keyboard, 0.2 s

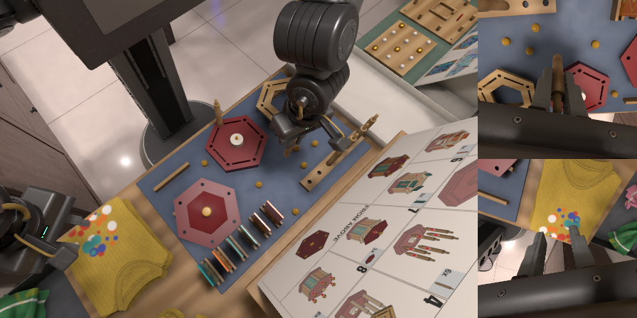R -295 463 38, 0 100 0, -23 0 -97, 31. L 116 526 248, 0 100 0, -90 0 -43, 15. Base. Camera 703, -1 93 36, 100 1 0

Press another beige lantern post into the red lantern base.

L> a22 w5 e7 x15
